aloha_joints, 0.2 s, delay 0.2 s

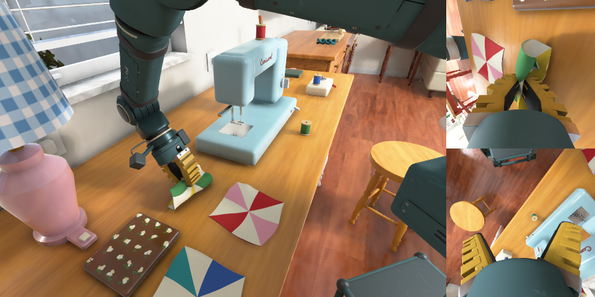R joints -28 30 4 107 -23 56 47, 464 21 314, 0 0 -100, 0 100 0, 87. L joints 48 54 9 77 -20 71 -75, 416 483 42, -39 -38 -83, 62 56 -55, 1. Torso joints 117. Camera -21 513 402, 81 -21 -54, -28 -96 -4
[0.844, 0.947, 0.153, 1.347, -0.353, 1.240, -1.311, 0.01, -0.485, 0.522, 0.070, 1.866, -0.402, 0.983, 0.812, 1.00, 0.117]

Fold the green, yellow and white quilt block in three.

[0.824, 1.127, 0.157, 1.056, -0.350, 1.590, -1.449, 0.01, -0.485, 0.522, 0.070, 1.865, -0.402, 0.983, 0.812, 1.00, 0.117]
